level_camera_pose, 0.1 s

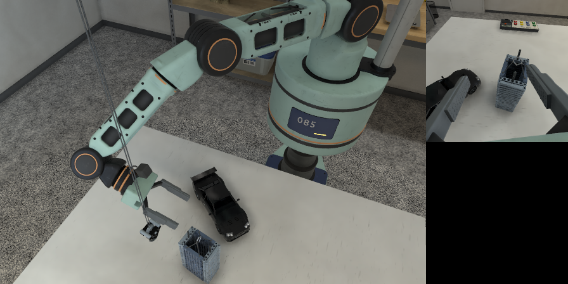R -80 666 381, 85 42 -31, -24 -22 -95, 80. Camera 1614, 0 74 67, 100 0 0
R480666345585542469476478405080

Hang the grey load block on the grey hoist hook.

R481670341586533460464484408080
